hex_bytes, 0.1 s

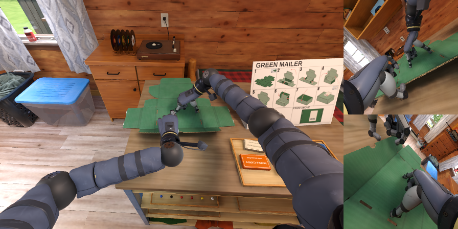R 69 560 558, 1 100 3, -99 1 -14, 74, tips 12 -13 121, 15 108 123, 6 44 75, -10 40 67, -21 39 60. L 1 515 431, -3 84 55, 6 55 -83, 30, tips 15 -16 107, 16 -78 108, 6 -44 74, -10 -40 66, -22 -39 59. Base. Head -12 46. Camera 572, 0 72 70, 100 0 0

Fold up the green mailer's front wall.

80080080080080080063F8008008008008008008008008008008008008008008007FC7818177EF7FD7FBB5A800800800800800800800800800800800800800800800800800800800800
